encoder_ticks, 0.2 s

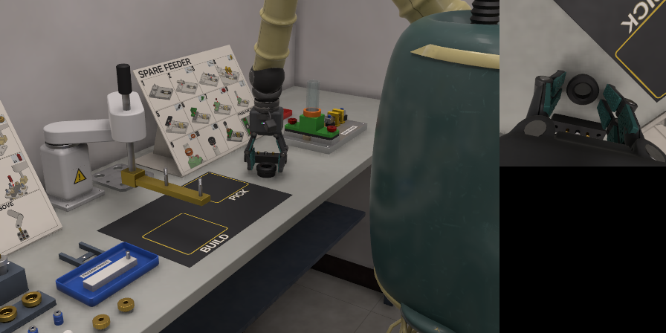R joints 144 -12 -8 127 39 -23 31, 581 -226 883, 0 0 -100, 93 38 0, 68. Torso joints 605. Base. Camera -132 960 1449, 50 -78 -38, -84 -54 0
3692,1910,1959,3494,2496,1786,2404,68,605,0,0,2048

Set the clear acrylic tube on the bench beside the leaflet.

3735,1895,1939,3496,2477,1734,2414,68,605,0,0,2048
